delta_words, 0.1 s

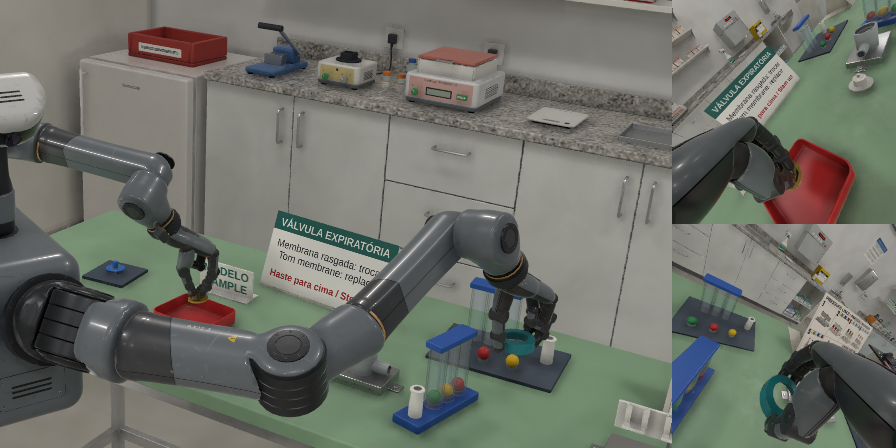R 325 670 1337, 1 100 0, 83 0 56, 49, tips 16 12 123, 26 79 125, 6 78 125, -14 42 57. L -215 785 1695, 0 100 0, -86 0 -51, 2, tips 17 -38 123, 24 -54 124, 6 -58 124, -14 -42 57. Base. Camera 859, 2 35 94, 100 -7 0

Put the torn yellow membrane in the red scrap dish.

R right 0 close 15t501530494i499484497m500485496r500499501 L right 1 down 9 away 1 close 2t500492497i500503499m500506497r500500500
